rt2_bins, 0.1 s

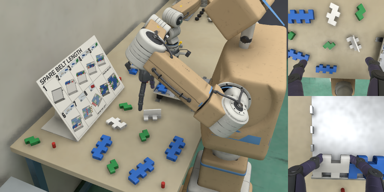R 320 -325 926, -14 2 -99, 8 100 1, 50, tips 0 -33 146, 0 33 146. L 345 39 1051, 0 0 -100, 0 -100 0, 126, tips 0 75 146, 0 -74 147. Base. Camera 20 990 1830, 26 -75 -61, -94 -33 0

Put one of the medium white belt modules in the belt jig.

0 128 128 128 128 128 128 184 128 123 130 128 135 131 128 128 128 128 128 128 0 128 128 128 128 128 128 128 128 128
